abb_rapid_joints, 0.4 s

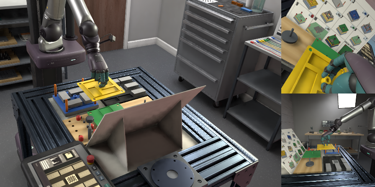R joints -22 20 -19 102 3 22 6, 586 54 973, 0 -1 -100, 100 -3 0, 9, tips 15 35 124, 24 57 125, 6 60 125, -10 43 56, -22 42 51. Torso joints 616. Base. Camera 1597 -443 1643, -69 49 -53, 53 84 9
MoveAbsJ [-21.5,19.7,-18.7,102.3,2.7,22.1,5.6], vmax, fine, tool0;
g_MoveTo 8.6;
Set_thumb [14.9,35.1,124.1];
Set_index [24.1,57.5,124.8];
Set_middle [6.0,60.0,125.1];
Set_ring [-9.9,42.6,55.8];
Set_little [-21.8,41.9,50.7];
Set_torso [615.5];
Set_base [0.0,0.0,0.0];

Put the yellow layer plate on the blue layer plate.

MoveAbsJ [-11.9,13.2,-15.1,110.2,7.2,20.0,-5.4], vmax, fine, tool0;
g_MoveTo 0.0;
Set_thumb [15.6,50.3,118.8];
Set_index [22.4,51.6,122.7];
Set_middle [5.6,50.2,120.9];
Set_ring [-10.2,42.3,56.1];
Set_little [-21.3,41.5,51.2];
Set_base [0.0,0.1,0.0];
